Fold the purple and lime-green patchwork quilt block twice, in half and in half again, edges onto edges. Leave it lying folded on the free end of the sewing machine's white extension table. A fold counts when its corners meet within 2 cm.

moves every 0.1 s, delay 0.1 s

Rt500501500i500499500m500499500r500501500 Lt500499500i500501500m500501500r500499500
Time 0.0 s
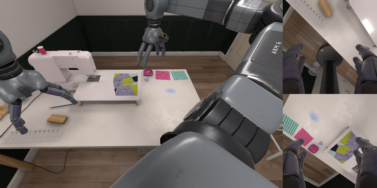C547 R513588407500600500430500429151t522413676i522587676m478587676r478413676e593523337 L410589314500600500570500571151t522588676i522412676m478412676r478588676e369550220

R494502499500503500500t500509500i500491500m500491500r500509500 Lt500491500i500509500m500509500r500491500
R485506499500507500500t500512500i500488500m500488500r500512500 Lt500488500i500512500m500512500r500488500
R480509499500510500500t500511500i500489500m500489500r500511500 Lt500489500i500511500m500511500r500489500
R478510499500510500500t500507499i500490499m500490499r500510499 Lt500493500i500511500m500511500r500489500
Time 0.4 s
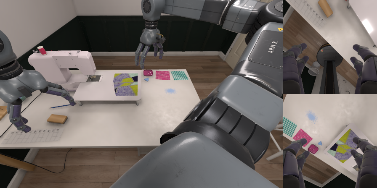C547 R508590407500600500423500436131t522425676i522575676m478575676r478425676e590523340 L410589314500600500570500571132t522576676i522424676m478424676r478576676e369550220

R478509499500510500500t500505500i500489500m500489500r500511500 Lt500495500i500511500m500511500r500489500
R479508498500510501500t500505500i500489500m500489500r500511500 Lt500495500i500511500m500511500r500489500
R479508498501510501500t500507500i500488500m500488500r500512500 Lt500494500i500511500m500511500r500489500
R478509499501511501500t500508500i500489500m500489500r500511500 Lt500493500i500511500m500511500r500489500
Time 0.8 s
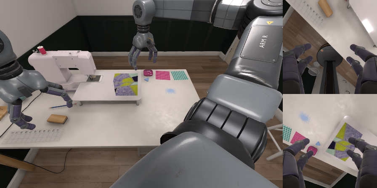C547 R498594406501600500414501449110t522432676i522562676m478562676r478438676e583518343 L410589314500600500570500571112t522568676i522438676m478438676r478562676e369550220

R478509499500510501500t500508500i500489500m500489500r500511500 Lt500492500i500511500m500511500r500489500
R479508499500510501500t500508500i500488500m500488500r500512500 Lt500491500i500512500m500512500r500488500
R479508499500510501500t500509500i500488500m500488500r500512500 Lt500491500i500512500m500512500r500488500
R479509498500510501500t500509500i500495500m500495500r500505500 Lt500491500i500512500m500512500r500488500
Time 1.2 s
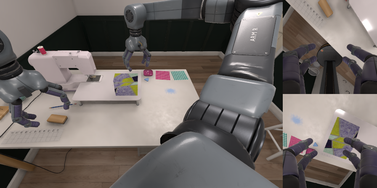C547 R490598406501600500408500461089t522441676i522549676m478549676r478451676e577515345 L410589314500600500570500571090t522559676i522450676m478450676r478550676e369550220

R479509498501510501500t500509500i500495500m500495500r500505500 Lt500491500i500512500m500512500r500488500
R479509498501511501500t500510500 Lt500491500i500512500m500512500r500488500
R479509499500511500500t500502500i500493499m500493499r500507499 Lt500489500i500512500m500512500r500488500
R479509499500510500500t500510499i500481497m500481497r500519497 Lt500488500i500513500m500513500r500487500
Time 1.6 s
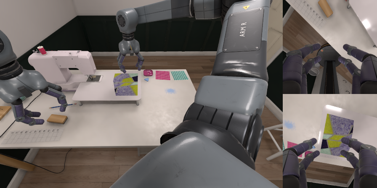C547 R479602405501600500402501479069t522454676i522542676m478542676r478458676e565510349 L410589314500600500570500571060t522545676i522466676m478466676r478534676e369550220

R478508499500510501500t500503500i500496500m500496500r500504500 Lt500488500i500506500m500506500r500494500
R479509498500510501500t500503500i500506501m500506501r500494501 Lt500487500i500505500m500505500r500495500
R485511499501507501500 Lt500487500
R494514499501503501500 Lt500494498i500512497m500512497r500488497
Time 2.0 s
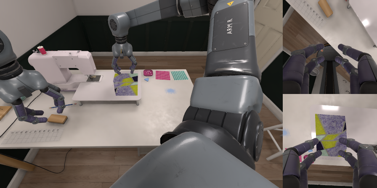C547 R471607405501600500400501493064t522458676i522540676m478540676r478460676e556508351 L410589314500600500570500571035t522529676i522474676m478474676r478526676e370550220

R499516499 Lt500496500i500501500m500501500r500499500
R501516500
R501516500
R500517500e499508504
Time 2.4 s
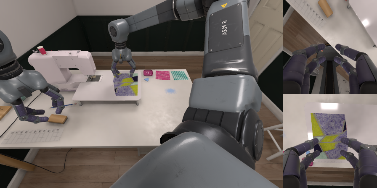C547 R470614404500600500400500493066t522458676i522542676m478542676r478458676e555510352 L410589314500600500570500571030t522525676i522476676m478476676r478524676e369550220

R500512500
R500505500
hold
hold
